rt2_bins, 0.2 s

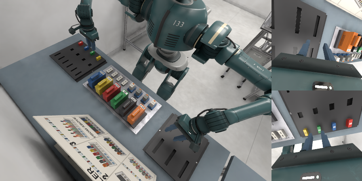R 318 -332 70, 0 1 -100, 0 -100 -1, 28. L 408 330 63, 26 -33 -91, 0 -94 34, 46. Base. Camera 689 271 668, -46 -29 -84, -66 74 11

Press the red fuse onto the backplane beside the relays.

0 128 92 129 128 128 128 190 128 128 128 128 128 128 149 128 128 128
